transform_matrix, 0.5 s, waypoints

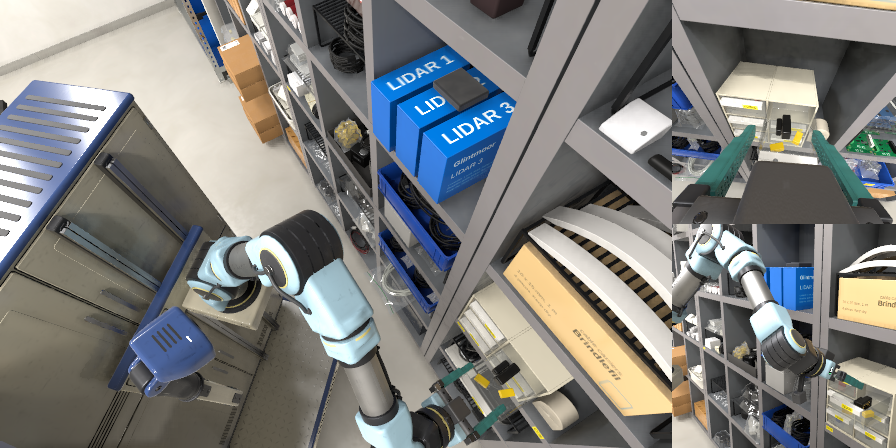R 77 -739 1098, 63 -57 -53, -67 -74 0, 78. Camera -53 -576 1927, 44 24 -87, 29 -95 -12
matrix: 0.393 -0.673 0.627 0.077 -0.358 -0.739 -0.570 -0.739 0.847 0.000 -0.531 1.098; gripper: 0.078

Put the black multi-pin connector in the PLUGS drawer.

matrix: 0.396 -0.666 0.632 0.061 -0.354 -0.746 -0.564 -0.722 0.847 -0.001 -0.531 1.116; gripper: 0.080
